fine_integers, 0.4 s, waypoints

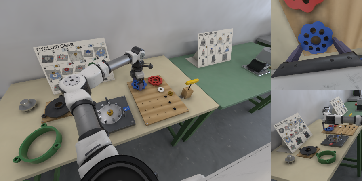R 773 -230 23, 0 0 -100, -100 -4 0, 102. Base. Camera 246 -27 536, 66 -24 -72, -34 -94 0
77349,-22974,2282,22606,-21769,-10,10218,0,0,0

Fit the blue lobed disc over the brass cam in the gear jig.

76846,-22372,5087,22611,-21773,12,9221,-2,-2,-1
